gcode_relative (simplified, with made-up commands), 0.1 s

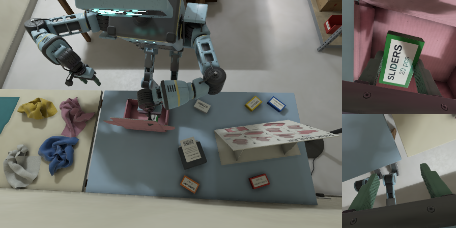R 423 -264 150, 0 0 -100, 0 -100 0, 70. L 530 104 91, 0 1 -100, 9 -100 -1, 50. Base. Camera 810 310 980, -32 -12 -94, -20 98 -6

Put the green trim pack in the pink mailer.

T2 G91 G1 X0.9 Y0.2 Z-15.1 A0.0 B0.0 C0.0 S41.1
